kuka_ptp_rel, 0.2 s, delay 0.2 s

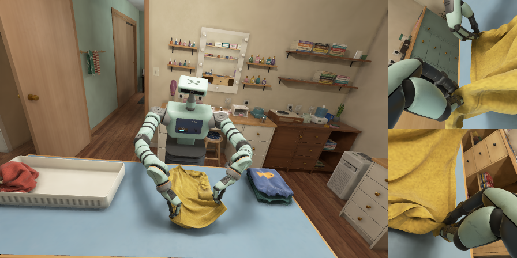R joints 87 30 -48 45 97 -70 -13, 731 -88 864, 11 -8 -99, 57 82 0, 0, tips 14 37 102, 18 48 106, 3 41 103. L joints 83 36 -35 59 97 -78 -12, 720 110 934, 21 -1 -98, -49 86 -11, 0, tips 15 -41 101, 19 -50 106, 4 -44 104. Torso joints 161. Base. Camera 1271 -110 1514, -91 12 -41, 8 99 11

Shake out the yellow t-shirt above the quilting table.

R: PTP_REL {A1 0.88, A2 4.59, A3 -2.44, A4 7.59, A5 0.57, A6 -1.44, A7 11.46}
L: PTP_REL {A1 0.45, A2 1.84, A3 -1.67, A4 3.67, A5 -1.44, A6 -1.72, A7 11.08}
